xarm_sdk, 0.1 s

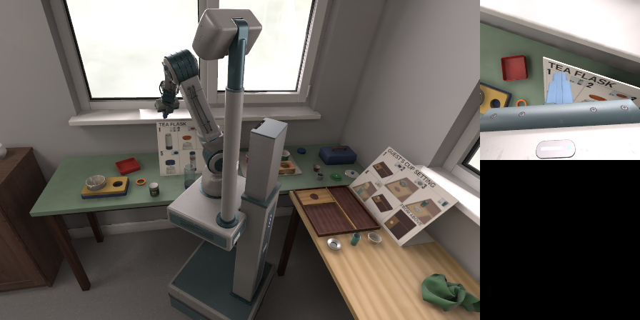R 505 -188 317, 46 -23 -86, -46 -89 0, 0. Base. Camera -393 771 917, 34 -75 -56, -89 -46 7
arm.set_servo_cartesian([504.7, -188.1, 316.5, -179.7, -30.9, -27.7])
arm.set_gripper_position(0)
base.move(0.0, 0.0, 0.0)

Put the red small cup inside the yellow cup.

arm.set_servo_cartesian([463.7, -256.6, 326.6, -180.4, -30.6, -37.6])
